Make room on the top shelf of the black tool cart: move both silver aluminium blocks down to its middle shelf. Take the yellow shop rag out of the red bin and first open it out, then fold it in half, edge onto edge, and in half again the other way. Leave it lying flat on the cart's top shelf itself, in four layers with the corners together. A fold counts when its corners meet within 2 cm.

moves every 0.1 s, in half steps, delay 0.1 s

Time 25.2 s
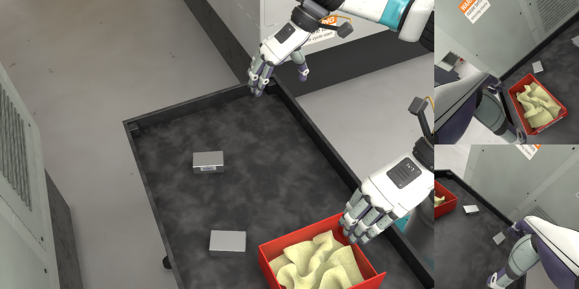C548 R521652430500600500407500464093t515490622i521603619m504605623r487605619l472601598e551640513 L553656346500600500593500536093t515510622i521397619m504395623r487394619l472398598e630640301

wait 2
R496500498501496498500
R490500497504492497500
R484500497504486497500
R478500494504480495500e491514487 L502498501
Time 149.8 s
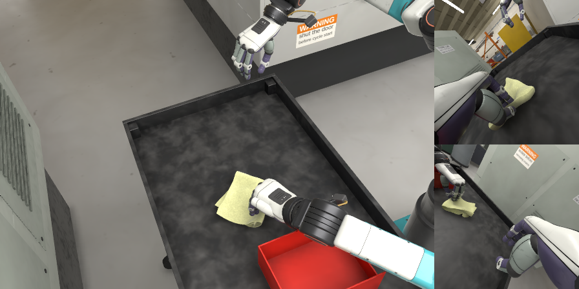C548 R509672467486598489420482442035t515523622i521572623m504572623r487573620l472574608e586651548 L512708386478593528560536428001t516465623i523449620m506449624r487451620l472450606e607675317

hold
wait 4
L501498498
hold
hold
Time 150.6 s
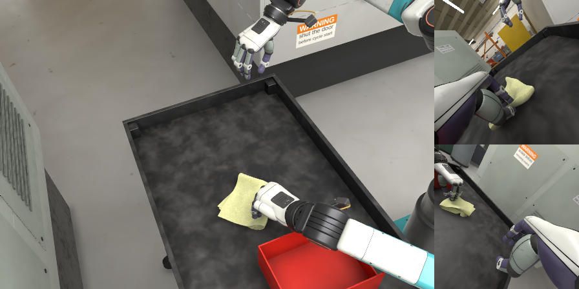C548 R509672467486598489420482442035t515523622i521572623m504572623r487573620l472574608e586651548 L512709385478593528560535428001t516465623i523449620m506449624r487451620l472450606e608675317

hold
R501496494495502497500t500496500i500503500m500504500r500504500l500504499 L498488504498500499500
R502492487489506495500t500493500i500507500m500507500r500507500l500507499 L495478506495500497500
R503488481486510493500t500493500i500507500m500507500r500507500l500507499 L492468512493500496500
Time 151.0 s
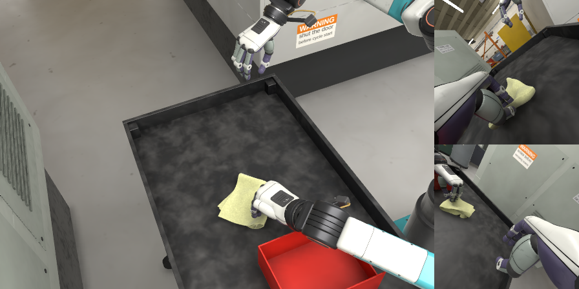C548 R509671465488598486419482445041t515520622i521575623m504576623r487576620l472578607e585651547 L512706386479594526560534428001t516465623i523449620m506449624r487451620l472450606e607673317

R502486474482512491500t500495500 L488458516492500494500
R502484468474514490500 L486448520489500490500
R502482463470516488500 L485442522487498489500
R504480460469518487500 L489436522487492489500e467438522
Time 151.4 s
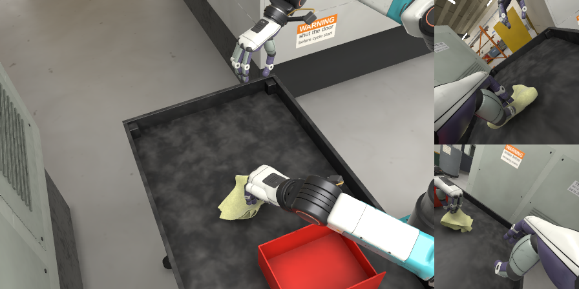C548 R510668458493595469412480457050t515515622i521580623m504580623r487580620l472582606e582653546 L509696389485597518562524426001t516465623i523449620m506449624r487451620l472450606e600664321

R503478457467520486500 L490434520489488490500e472434520
R504478455465520485500 L491434518491482491500
R506480456465520485500 L495436520491478491500
R506480456465520485500 L498436517491474491500
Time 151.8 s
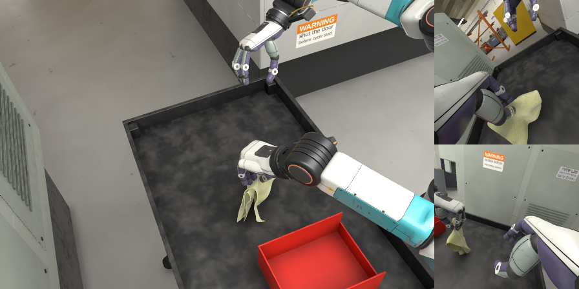C548 R511663447497584446404482477050t515515622i521580623m504580623r487580620l472582606e579656544 L507682393491599509573513433001t516465623i523449620m506449624r487451620l472450606e594650326

R504478455464520487500 L501438516493470492500
R504480455465520485500 L504440515495466493500
R506482456465520485500 L505442512496464494500e495440520
R507482459469518487500 L505444512496466494500e496442522
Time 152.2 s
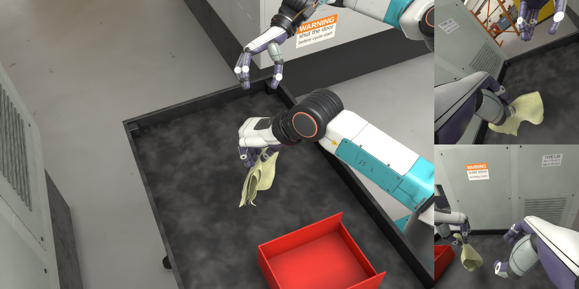C548 R512658437496567426401489496050t515515622i521580623m504580623r487580620l472582606e576659541 L507669396495600503588506453001t516465623i523449620m506449624r487451620l472450606e593637330

R505484462472516489500 L504450511496470494500e494450526
R504488469476514490500 L503460508496474494500e494458526
R503490475479512492500 L504466506497478496500
R503490479486508493500 L505474504499484497500
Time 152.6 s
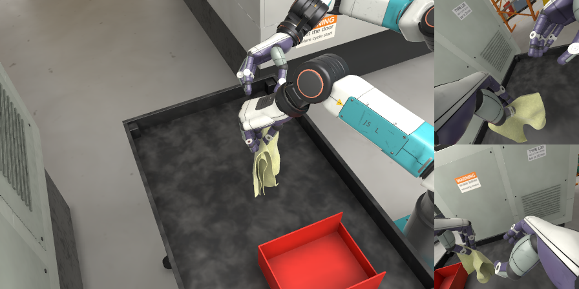C548 R512655429492553415400497508050t515515622i521580623m504580623r487580620l472582606e572663537 L508659398499600500596501473001t516465623i523449620m506449624r487451620l472450606e592628335

R503492486491506496500 L503480504499490497500
R501496494495504497500
hold
hold
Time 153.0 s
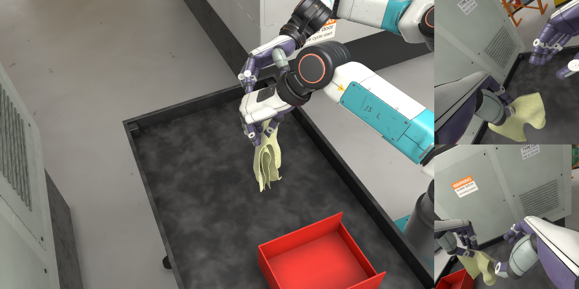C548 R512654427491549413401501511050t515515622i521580623m504580623r487580620l472582606e570665536 L509657398500600500597500477001t516465623i523449620m506449624r487451620l472450606e591626337

hold
hold
hold
R502500501
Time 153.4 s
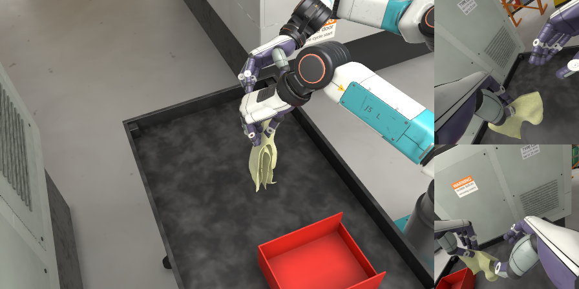C548 R512654427491549413401500511050t515515622i521580623m504580623r487580620l472582606e570665536 L509657398500600500597500477001t516465623i523449620m506449624r487451620l472450606e591626337

hold
hold
hold
hold
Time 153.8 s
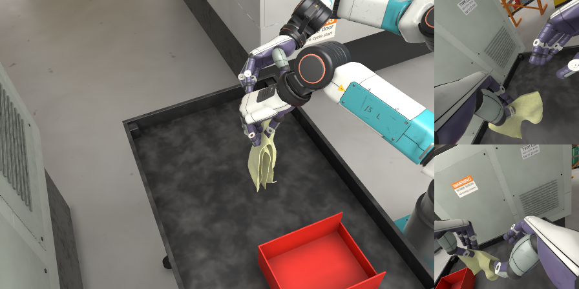C548 R512654427491549413401500511050t515515622i521580623m504580623r487580620l472582606e570665536 L509657398500600500597500477001t516465623i523449620m506449624r487451620l472450606e591626337

hold
hold
hold
hold
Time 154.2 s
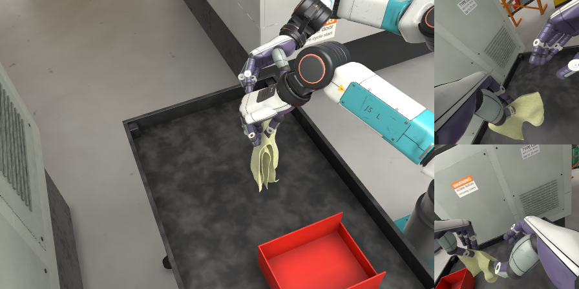C548 R512654427491549413401500511050t515515622i521580623m504580623r487580620l472582606e570665536 L509657398500600500597500477001t516465623i523449620m506449624r487451620l472450606e591626337

hold
hold
hold
hold
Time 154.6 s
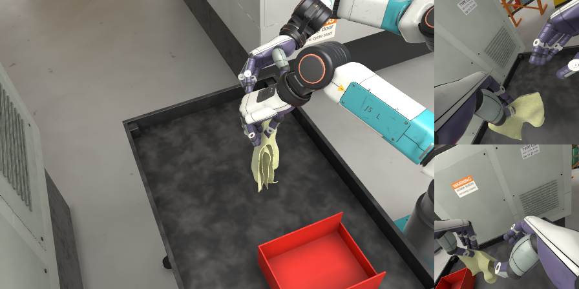C548 R512654427491549413401500511050t515515622i521580623m504580623r487580620l472582606e570665536 L509657398500600500597500477001t516465623i523449620m506449624r487451620l472450606e591626337

hold
hold
hold
hold
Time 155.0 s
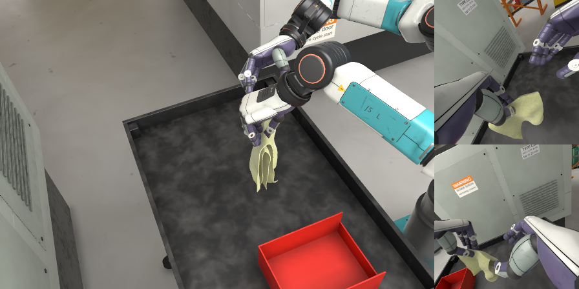C548 R512654427491549413401500511050t515515622i521580623m504580623r487580620l472582606e570665536 L509657398500600500597500477001t516465623i523449620m506449624r487451620l472450606e591626337

hold
hold
L502498501
hold
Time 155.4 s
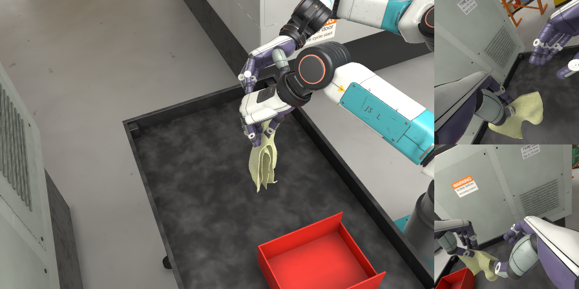C548 R513654427491549413401500511050t515515622i521580623m504580623r487580620l472582606e570665536 L509657398500600500597500477001t516465623i523449620m506449624r487451620l472450606e592626337

R500500500
hold
hold
L502498501
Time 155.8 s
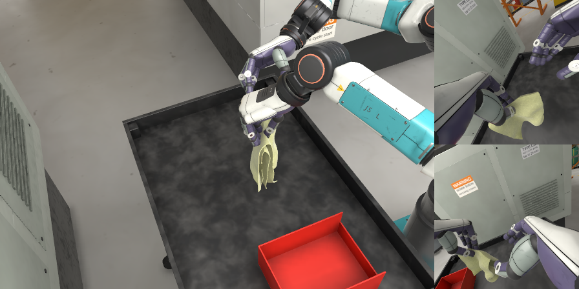C548 R513654427491549413401500511050t515515622i521580623m504580623r487580620l472582606e570665536 L508657398500600500597500477001t516465623i523449620m506449624r487451620l472450606e591626337

hold
hold
L503498499500498500500
hold
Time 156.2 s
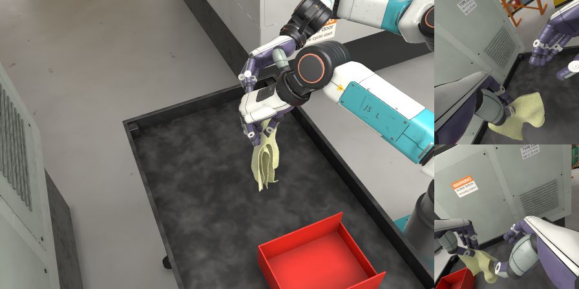C548 R513654427491549413401501511050t515515622i521580623m504580623r487580620l472582606e570665536 L508657398500600500597500477001t516465623i523449620m506449624r487451620l472450606e591626337

hold
hold
hold
hold
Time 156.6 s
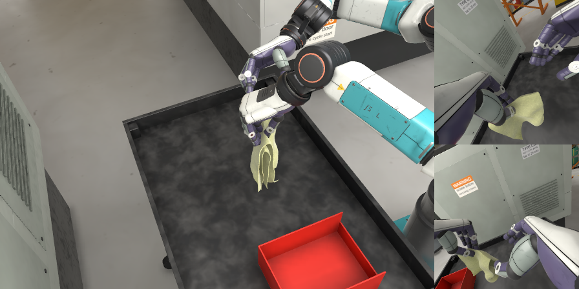C548 R513654427491549413401500511050t515515622i521580623m504580623r487580620l472582606e570665536 L509657398500600500597500477001t516465623i523449620m506449624r487451620l472450606e591626337

hold
hold
hold
hold
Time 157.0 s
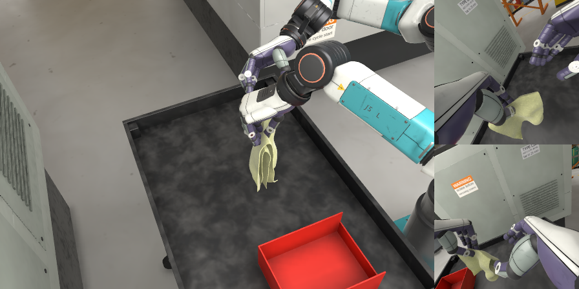C548 R513654427491549413401500511050t515515622i521580623m504580623r487580620l472582606e570665536 L509657398500600500597500477001t516465623i523449620m506449624r487451620l472450606e591626337

hold
hold
hold
hold
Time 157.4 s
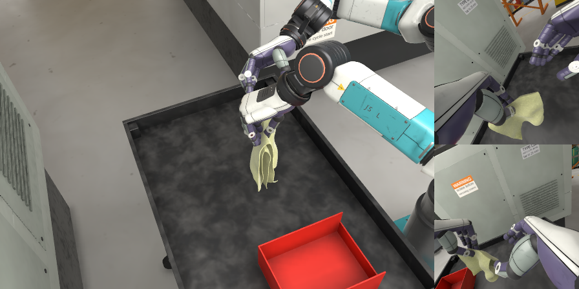C548 R512654427491549413401501511050t515515622i521580623m504580623r487580620l472582606e570665536 L508657398500600500597500477001t516465623i523449620m506449624r487451620l472450606e591626337

hold
R502498501 L502498501
hold
L499500497
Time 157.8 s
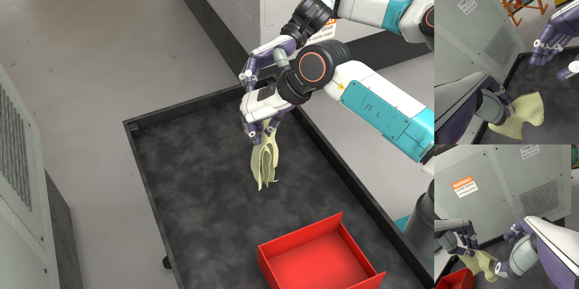C548 R513654427491549413401500511050t515515622i521580623m504580623r487580620l472582606e571665536 L509657399500600500597500477001t516465623i523449620m506449624r487451620l472450606e591626337

hold
hold
hold
hold
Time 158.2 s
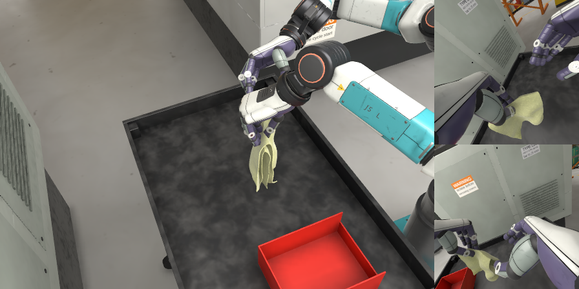C548 R512654427491549413401501511050t515515622i521580623m504580623r487580620l472582606e570665536 L508657398500600500597500478001t516465623i523449620m506449624r487451620l472450606e591626337

hold
hold
hold
hold
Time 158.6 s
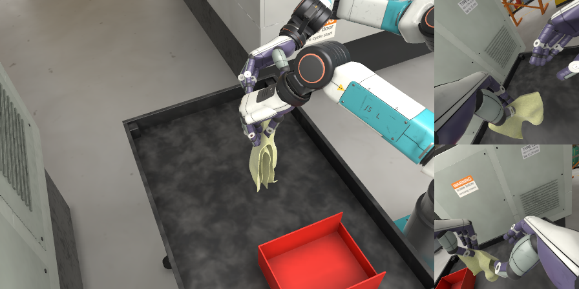C548 R512654427491549413401500511050t515515622i521580623m504580623r487580620l472582606e570665536 L508657398500600500597500478001t516465623i523449620m506449624r487451620l472450606e591626337

hold
hold
hold
hold
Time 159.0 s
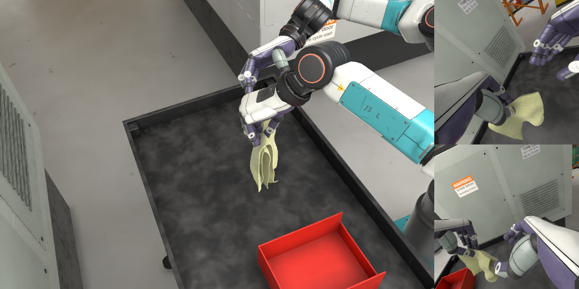C548 R512654427491549413401500511050t515515622i521580623m504580623r487580620l472582606e570665536 L508657398500600500597500478001t516465623i523449620m506449624r487451620l472450606e591626337

hold
R510508485500508500500t500502500i500498500m500499500r500498500l500499500
R514516467499516502500t500504500i500497500
R512518457499518502500t501510499i500495500m500497500l500499500e463530457
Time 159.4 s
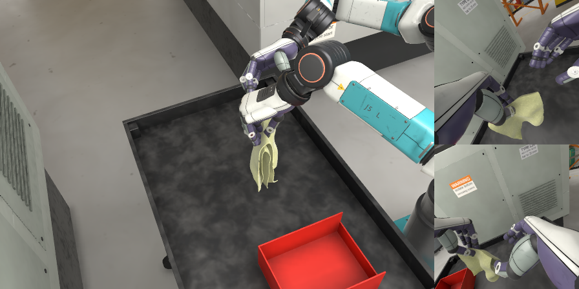C548 R514656424486549414401500516047t515517622i521578623m504579623r487579620l472581606e567668532 L509657399500600500597500477001t516465623i523449620m506449624r487451620l472450606e591626337

R510518456499516502500t500501500i500499500m500499500
R507516459499510502500t500498500i500501500
R501518462500506500500
R493518468
